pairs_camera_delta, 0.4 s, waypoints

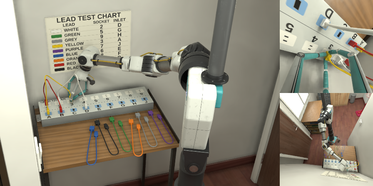R -371 30 2147, -41 78 46, -86 -16 -48, 14, tips 0 -6 194, 15 6 198, -17 6 198. Base. Camera 2116, 3 -83 -56

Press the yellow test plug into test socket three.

position x=+1 y=+13 z=+9 rotation rx=+0.1 ry=+0.3 rz=-0.3 grip=-1 thumb thumb_x=+0 thumb_y=+9 thumb_z=-3 index index_x=-32 index_y=-14 index_z=-15 middle middle_x=+33 middle_y=-14 middle_z=-15 | base forward=+0 left=+0 turn_left=+0.0
